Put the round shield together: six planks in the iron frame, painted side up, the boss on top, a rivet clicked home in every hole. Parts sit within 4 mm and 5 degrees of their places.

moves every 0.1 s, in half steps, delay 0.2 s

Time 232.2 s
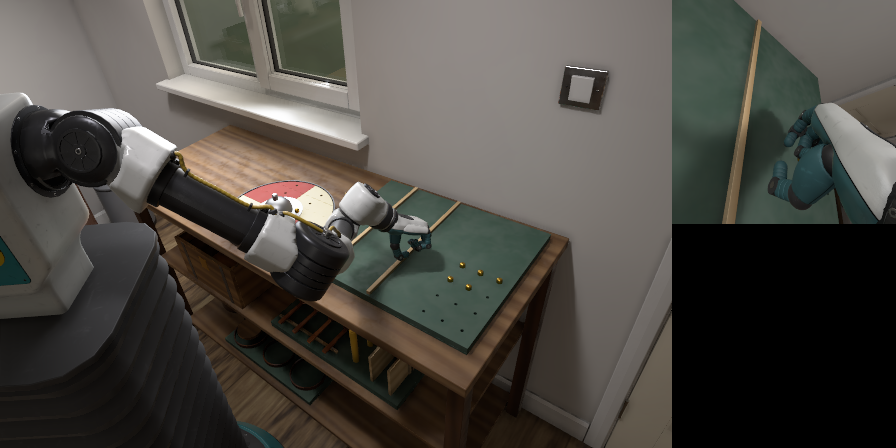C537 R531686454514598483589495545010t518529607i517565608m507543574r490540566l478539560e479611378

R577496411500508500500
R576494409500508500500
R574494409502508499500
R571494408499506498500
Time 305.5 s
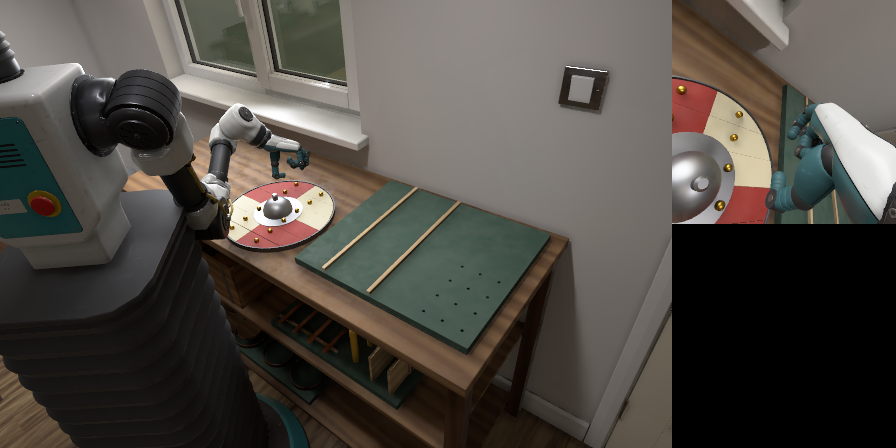C537 R454665529514597481587497549028t516517607i516577607m506544574r490540566l479539559e414640449

done
